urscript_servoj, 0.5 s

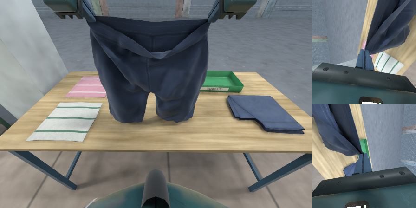R joints 134 41 -97 105 -97 80 -24, 519 -155 1296, 77 1 -64, 64 -1 77, 2. L joints 132 44 -95 106 81 -82 -28, 522 177 1296, 77 0 -64, -64 1 -77, 2. Torso joints 409. Base. Head 0 42. Camera 113 0 1344, 74 0 -67, 0 -100 0
servoj([2.3410, 0.7133, -1.6950, 1.8411, -1.6989, 1.4020, -0.4222]) # right
rq_move(251) # right
servoj([2.3024, 0.7700, -1.6528, 1.8452, 1.4173, -1.4263, -0.4884]) # left
rq_move(250) # left
set_torso([0.409])
set_base([0.000, 0.000, 0.0000])
set_head([-0.0013, 0.7340])

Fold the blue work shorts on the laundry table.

servoj([2.3366, 0.7153, -1.6976, 1.8367, -1.7023, 1.3986, -0.4264]) # right
rq_move(247) # right
servoj([2.2986, 0.7648, -1.6539, 1.8363, 1.4146, -1.4232, -0.4918]) # left
rq_move(255) # left
set_base([-0.071, 0.032, 0.0013])
